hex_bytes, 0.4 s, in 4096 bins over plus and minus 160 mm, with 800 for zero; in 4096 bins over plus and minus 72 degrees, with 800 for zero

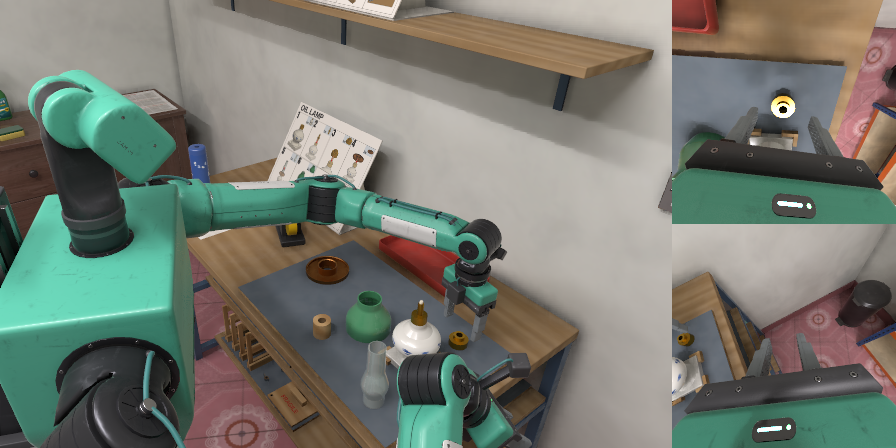R 269 653 489, 67 71 21, 29 0 -96, 37. L 277 747 824, 0 100 0, 50 1 -87, 75. Camera 821, 1 52 85, 100 -1 0

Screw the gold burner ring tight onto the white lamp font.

800802800800800800A9A8008088368047F1804517
